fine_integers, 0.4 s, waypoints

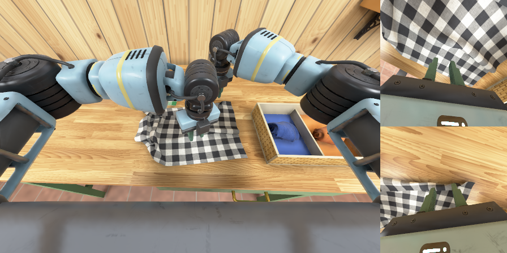R 639 -106 857, 0 -1 -100, 44 -90 0, 38. L 428 -20 870, 0 1 -100, 39 -92 -1, 28. Base. Head 0 55. Camera 205 0 1242, 57 0 -82, 0 -100 0
63933,-10616,85672,30565,7035,-35,3793,42801,-1989,87050,-30695,-6206,33,2800,0,0,0,13,9601

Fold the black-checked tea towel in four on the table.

64263,-7673,86267,31327,1228,46,2793,38075,-8486,86346,-31262,-2299,33,2800,4,-1,0,11,9600
